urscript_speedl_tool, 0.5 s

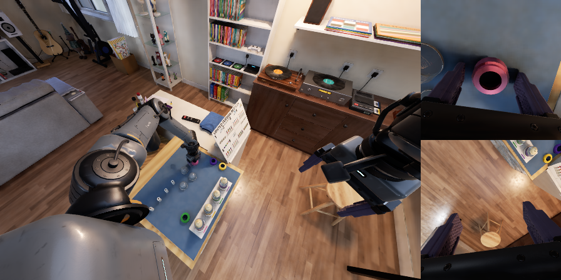R 253 312 97, 0 100 0, -42 0 91, 94. L -116 937 482, 0 100 0, 69 0 72, 76. Base. Camera 1736, 0 81 58, 100 0 0

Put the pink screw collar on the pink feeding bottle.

speedl(in_tool([0.000, 0.000, 0.000, 0.00, 0.00, 0.00]), a=5) # right
rq_move(0) # right
speedl(in_tool([0.000, -0.001, 0.007, 0.00, 0.00, 0.00]), a=5) # left
rq_move(137) # left
set_base([0.000, 0.000, 0.000])
